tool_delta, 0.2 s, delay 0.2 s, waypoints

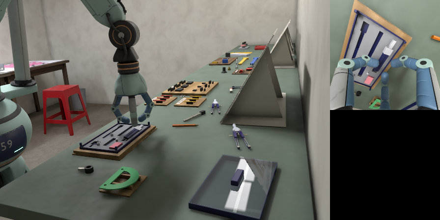R -108 272 807, 0 100 0, 93 0 -38, 30, tips 0 -23 133, 19 11 132, -20 11 132. Base. Camera 316, -2 28 96, 100 7 0

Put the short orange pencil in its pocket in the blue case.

R509515474490499500558t500472514i527515514m474515514
